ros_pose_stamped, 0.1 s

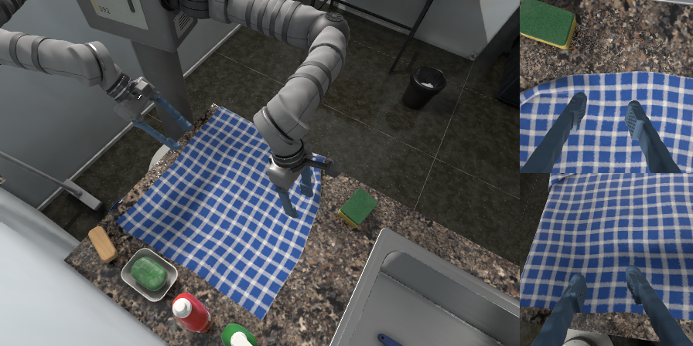R 370 319 121, -5 66 -75, 100 3 -4, 50. L 434 670 125, 7 31 -95, 96 -26 -1, 50. Camera 744 660 774, -46 -14 -87, -36 93 4
right_pose: {position: {x: 0.3698, y: 0.3191, z: 0.1214}, orientation: {x: -0.655, y: -0.668, z: -0.232, w: 0.266}}
right_gripper: {position: 0.0502}
left_pose: {position: {x: 0.4341, y: 0.6700, z: 0.1246}, orientation: {x: -0.786, y: -0.598, z: -0.122, w: 0.102}}
left_gripper: {position: 0.0504}

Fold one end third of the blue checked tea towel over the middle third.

right_pose: {position: {x: 0.4606, y: 0.3002, z: 0.1091}, orientation: {x: -0.703, y: -0.642, z: -0.216, w: 0.217}}
left_pose: {position: {x: 0.5285, y: 0.6648, z: 0.1131}, orientation: {x: -0.771, y: -0.598, z: -0.168, w: 0.137}}
